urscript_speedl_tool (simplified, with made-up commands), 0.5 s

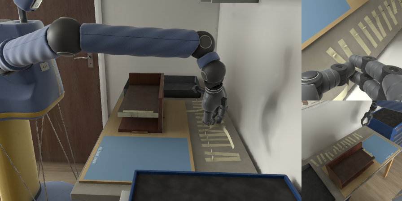R 248 450 1008, 18 86 48, 65 -46 60, 0, tips 0 -6 175, 15 4 177, -15 5 178. Base. Camera 649, 0 34 94, 100 0 0

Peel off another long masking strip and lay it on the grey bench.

speedl(in_tool([-0.105, -0.041, 0.131, -0.03, 0.01, 0.07]), a=5)
rq_move(255)
set_thumb([0.000, 0.000, 0.000])
set_index([0.000, 0.000, 0.000])
set_middle([0.000, 0.000, 0.000])
set_base([0.000, 0.000, -0.002])
